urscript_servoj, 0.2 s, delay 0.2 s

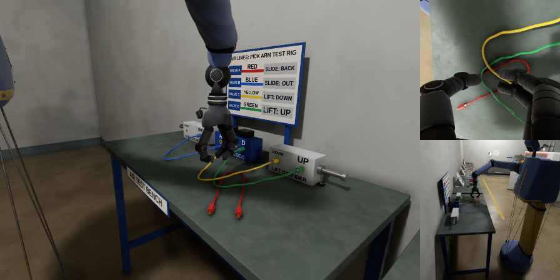R joints 94 63 -114 107 -70 -4 125, 660 -474 83, -1 0 -100, 99 14 -1, 29, tips 0 -27 158, 15 25 160, -15 25 160. Torso joints 847. Base. Camera 201 -1026 336, 60 76 -25, 79 -62 0
servoj([1.6385, 1.1074, -1.9910, 1.8677, -1.2290, -0.0726, 2.1733])
rq_move(206)
set_thumb([0.000, -0.027, 0.158])
set_index([0.015, 0.025, 0.160])
set_middle([-0.015, 0.025, 0.160])
set_torso([0.847])
set_base([0.000, 0.000, 0.0000])

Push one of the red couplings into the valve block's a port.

servoj([1.6204, 1.3128, -1.9817, 1.9378, -1.2243, -0.1145, 2.6466])
rq_move(205)
set_index([0.015, 0.026, 0.160])
set_middle([-0.015, 0.026, 0.160])
set_base([0.000, 0.000, 0.0004])
